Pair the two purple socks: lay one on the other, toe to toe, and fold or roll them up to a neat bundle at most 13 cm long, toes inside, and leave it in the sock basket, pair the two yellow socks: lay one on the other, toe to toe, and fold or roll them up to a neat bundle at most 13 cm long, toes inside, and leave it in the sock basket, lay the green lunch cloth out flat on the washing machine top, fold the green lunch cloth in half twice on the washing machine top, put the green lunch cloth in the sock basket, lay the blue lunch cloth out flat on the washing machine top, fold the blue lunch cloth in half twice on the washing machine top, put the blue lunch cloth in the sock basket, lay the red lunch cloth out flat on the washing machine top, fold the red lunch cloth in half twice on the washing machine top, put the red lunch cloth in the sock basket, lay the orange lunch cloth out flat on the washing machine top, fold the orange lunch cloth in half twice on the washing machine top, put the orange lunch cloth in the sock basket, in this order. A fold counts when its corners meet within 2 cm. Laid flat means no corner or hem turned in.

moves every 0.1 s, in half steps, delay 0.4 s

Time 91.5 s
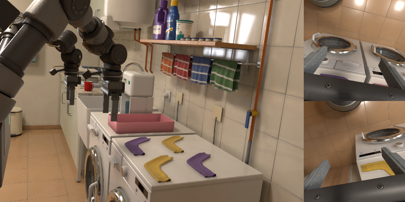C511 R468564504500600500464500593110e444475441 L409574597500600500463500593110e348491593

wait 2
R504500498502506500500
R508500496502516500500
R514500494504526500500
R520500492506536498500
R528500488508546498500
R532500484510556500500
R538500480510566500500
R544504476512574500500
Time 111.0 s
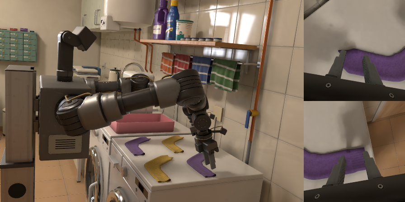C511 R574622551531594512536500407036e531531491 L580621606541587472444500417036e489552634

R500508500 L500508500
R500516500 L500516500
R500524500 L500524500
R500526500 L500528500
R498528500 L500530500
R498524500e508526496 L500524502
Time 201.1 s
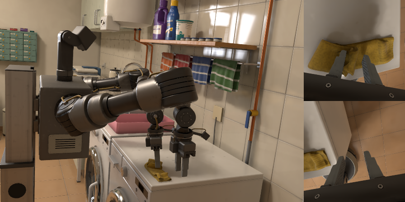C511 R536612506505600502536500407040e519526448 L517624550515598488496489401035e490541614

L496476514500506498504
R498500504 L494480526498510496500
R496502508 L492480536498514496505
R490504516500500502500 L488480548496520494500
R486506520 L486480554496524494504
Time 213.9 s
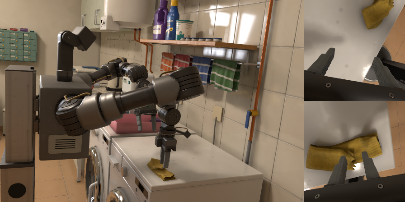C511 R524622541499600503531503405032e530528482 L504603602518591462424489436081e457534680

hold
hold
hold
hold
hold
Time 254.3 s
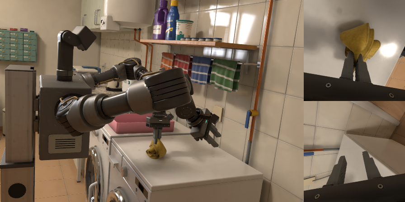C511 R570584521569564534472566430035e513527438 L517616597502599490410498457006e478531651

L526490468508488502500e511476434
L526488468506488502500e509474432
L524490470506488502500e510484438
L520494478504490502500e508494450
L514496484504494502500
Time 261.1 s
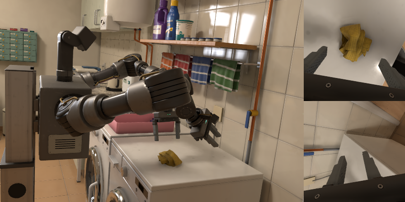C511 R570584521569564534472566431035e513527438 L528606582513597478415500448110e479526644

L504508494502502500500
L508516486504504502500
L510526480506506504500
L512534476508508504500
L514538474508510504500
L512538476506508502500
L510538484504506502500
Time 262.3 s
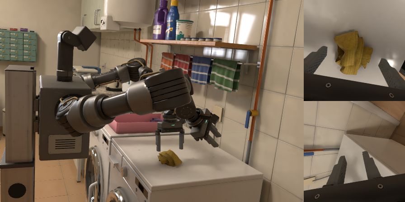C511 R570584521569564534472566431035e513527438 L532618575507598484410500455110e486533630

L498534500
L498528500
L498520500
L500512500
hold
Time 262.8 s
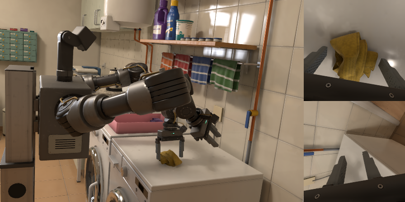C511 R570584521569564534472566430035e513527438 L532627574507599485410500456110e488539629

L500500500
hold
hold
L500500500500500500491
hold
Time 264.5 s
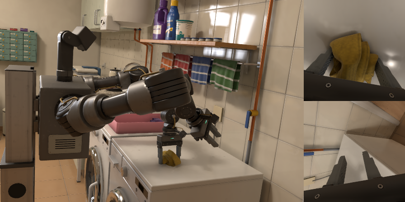C511 R570584521569564534472566430035e513527438 L532631574507599485410500456083e488541629

L500500500
hold
L500500500500500500493
hold
hold
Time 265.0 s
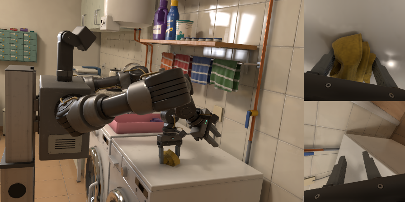C511 R570584521569564534472566431035e513527438 L532631574507599485410500456073e488541629

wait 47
L498498500500500500490
hold
L500500500
hold
L500500500500500500490
L500500500500500500490
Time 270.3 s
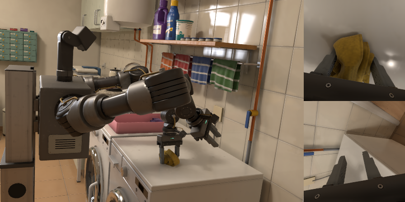C511 R570584521569564534472566430035e513527438 L532631574507599485410500456066e488541629

hold
hold
hold
hold
L498500500500500500513
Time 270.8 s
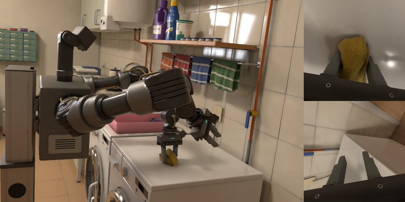C511 R570584521569564534472566430035e513527438 L532631574507599485410500456047e488541629

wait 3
L500498500500500500512
hold
hold
L500500500
L500500500500500500512
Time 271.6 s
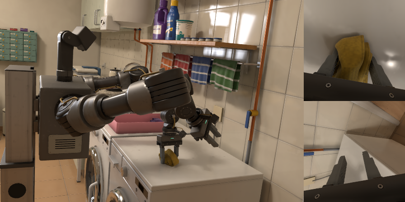C511 R570584521569564534472566430035e513527438 L531631574507599485410500456059e488541629

hold
hold
hold
L500500502500500500512
hold
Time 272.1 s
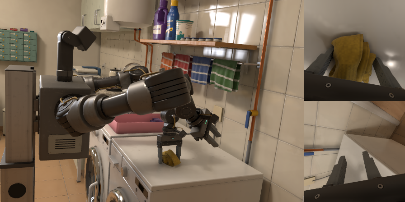C511 R570584521569564534472566430035e513527438 L532631574507599485410500456084e488541629

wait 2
L498496500
L498488504498500498500
L496476508496500498500
L494464514494500496500
L490454518494500496503
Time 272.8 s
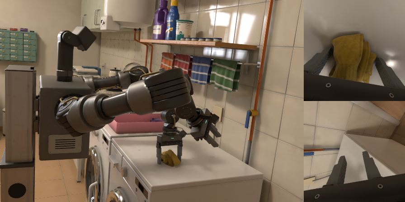C511 R570584521569564534472566430035e513527438 L532631574507599485410500455096e488541629

L488450520492500496500
L490448518492500498504
L492450518492500498500
L492458514494500498500
L494470510496500498500
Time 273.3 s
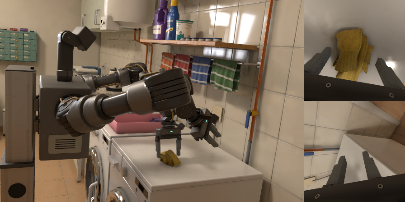C511 R570584521569564534472566430035e513527438 L530621578510597480410500456099e485536638

L496482506
hold
hold
hold
L496498508500498500493
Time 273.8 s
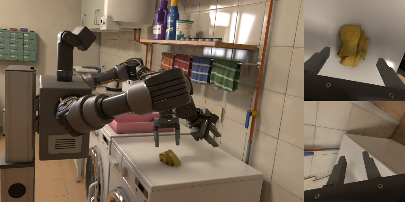C511 R570584521569564534472566430035e513527438 L528612581512596476410500455100e481531644

L490494520498498500486
L482490538498496498500e478488542
L474486554498492498487
L469482570496490498500
R498500502500500500503 L465480582496488498492
R496502506500502502500 L461476590496488498500
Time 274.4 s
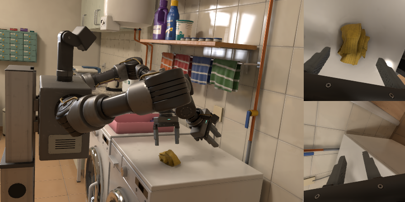C511 R570584521569564534472566431035e513527438 L528611583512596475411500455091e480531646

R492504514498502504506 L457474594496488498493
R484508524498506508500 L457474598496486498500
R476510536498508512500 L457476598496486498492e417494579
R468514548496512518500 L459476592496488498500e417496571
R462518556496514520505 L461478586496488498493e419500563
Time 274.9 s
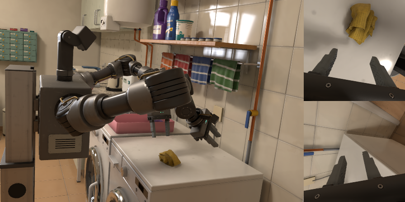C511 R570584521568565534471566431035e513526439 L520607600517595474415500447070e468528665

R457522566494514524500 L469480574496490498500e430502551
R453526572494516526503 L473484564496492498492
R451528578494518528500 L480488546498494500500
R447530580494520530503e509474624 L486494530500496500500
R445532582494520532500 L494496514
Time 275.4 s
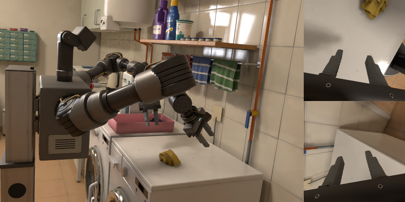C511 R564587531563573527458560432046e517518454 L509601624522593472422500438048e448527684

R443532584494520532503
R441532586494520532500
R443532584494520530500
R445532582494518528500
R449532578494518528505e493522596
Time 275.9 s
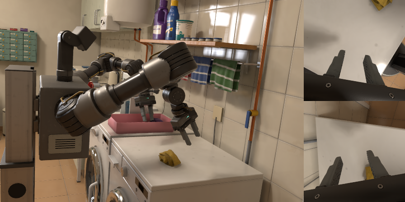C511 R551594550546588514435544438052e521510485 L504598635525593472425500434040e437528691

R453534570494518526500
R457532564496516524503
R460532556496514520500
R468530546496512516503
R478528534498508512500
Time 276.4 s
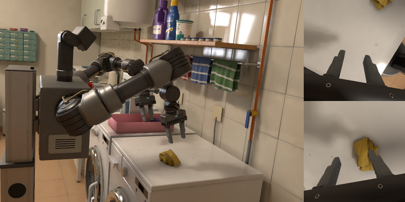C511 R535603573521598502415519450060e520516516 L504598635525593472425500434040e437528691

R484526524498506510500 L500500500
R492528512498504506500
R496530506498504502500
R498532502498504500500
R498534502496504500500
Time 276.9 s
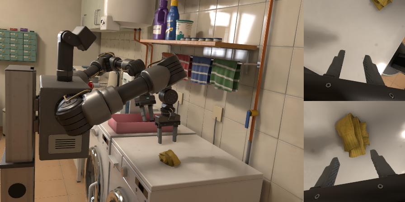C511 R527611586506600497409504459066e519524529 L504598635525593472425500434040e437528691

R500536502496502500500
R500534502496502500500
R500530502496502500500
R500526500496502498500
R498520500
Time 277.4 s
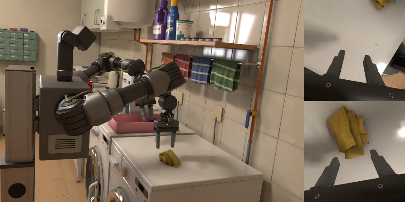C511 R526619587503600494407501463066e520530534 L504598635525593472425500434040e437528691

R498512500498500500500
R500506500
hold
hold
hold
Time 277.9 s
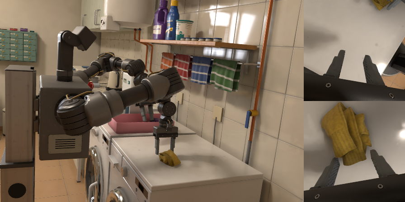C511 R526626588504599491407500464066e520534537 L504598635525593472425500434040e437528691

R500500500500500500489
hold
hold
hold
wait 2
R498498500500500500489
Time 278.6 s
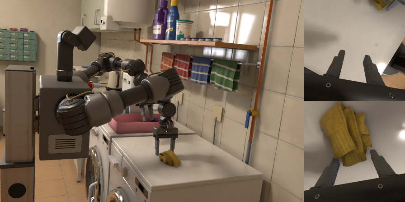C511 R526626588503599490407500464056e520534537 L504598635525593472425500434040e437528691

hold
hold
R500500500
R500500500500500500490e496492502
hold
R500498500500500498497
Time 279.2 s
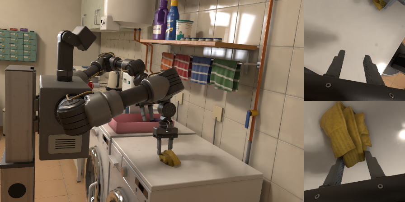C511 R526626588503599490407500464044e520534537 L504598635525593472425500434040e437528691

hold
R500500500500500500500
hold
R500500500500500500490
hold
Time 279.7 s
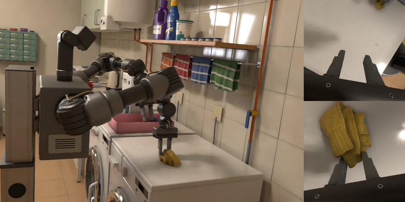C511 R526626588504599490407500464031e519533538 L504598635525593472425500434040e437528691

hold
hold
R500498500500500500490
hold
hold
hold
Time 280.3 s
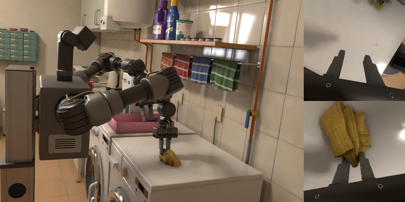C511 R526626588504599490407500464021e519533538 L504598635525593472425500434040e437528691

R500500500500500500494
R500500500500500500494
hold
hold
hold
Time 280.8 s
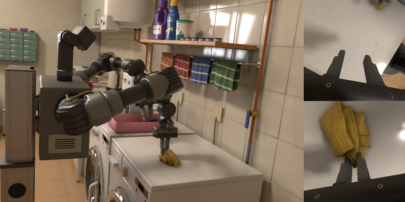C511 R526626588504599490407500464004e519533538 L504598635525593472425500434040e437528691

R500500498500500500490
hold
R500500500
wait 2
R500496498
R500490498502498502500
R502482498506496502500
R504474498510496504500
R504466496512494504500
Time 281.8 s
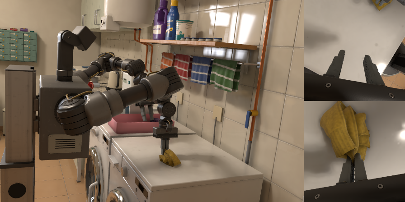C511 R526626588504599490407500464004e519533538 L504598635525593472425500434040e437528691

R504462494512492506500
R506460492512492506500
R508462492512492506500
R510468488514492506500
R514472482514490508500
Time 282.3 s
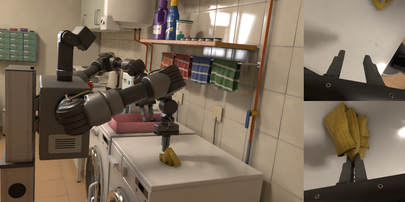C511 R527620587502600497408500460004e521529530 L505598635525593472425500434040e437528691

R520474472516490508500
R524474464516488510500
R528476458516488510500
R528478458514488510500
R524482462512490508500
